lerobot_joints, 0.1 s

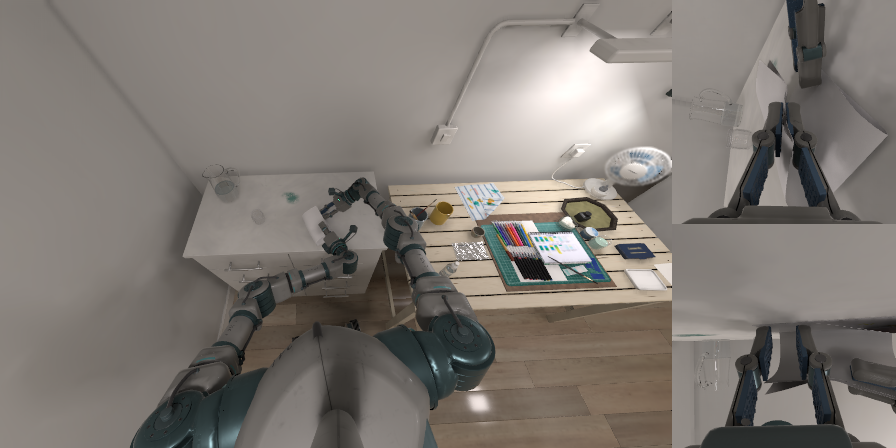R joints 67 16 -82 23 -43 73 -104, 632 -111 860, -2 82 -58, -100 -2 0, 23. L joints 50 -6 -91 73 -25 -92 -150, 553 -95 894, 94 21 -26, -15 -41 -90, 2. Torso joints 411. Base. Head -15 58. Camera 65 -21 1700, 51 -14 -85, -26 -97 0
{"right_j1.pos": 67.1, "right_j2.pos": 15.7, "right_j3.pos": -81.5, "right_j4.pos": 23.0, "right_j5.pos": -43.2, "right_j6.pos": 73.2, "right_j7.pos": -103.8, "right_grip.pos": 24, "left_j1.pos": 49.7, "left_j2.pos": -6.1, "left_j3.pos": -90.5, "left_j4.pos": 72.7, "left_j5.pos": -25.3, "left_j6.pos": -92.5, "left_j7.pos": -149.5, "left_grip.pos": 2, "t1.pos": 411.0, "forward.pos": 0.0, "left.pos": 0.0, "turn_left.pos": 0.0, "pan.pos": -15.0, "tilt.pos": 57.9}

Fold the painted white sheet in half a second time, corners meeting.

{"right_j1.pos": 67.1, "right_j2.pos": 15.6, "right_j3.pos": -81.6, "right_j4.pos": 22.9, "right_j5.pos": -43.2, "right_j6.pos": 73.3, "right_j7.pos": -103.8, "right_grip.pos": 24, "left_j1.pos": 50.6, "left_j2.pos": -5.4, "left_j3.pos": -90.9, "left_j4.pos": 73.3, "left_j5.pos": -20.4, "left_j6.pos": -91.7, "left_j7.pos": -157.3, "left_grip.pos": 0, "t1.pos": 410.9, "forward.pos": 0.0, "left.pos": 0.0, "turn_left.pos": 0.0, "pan.pos": -14.8, "tilt.pos": 58.0}
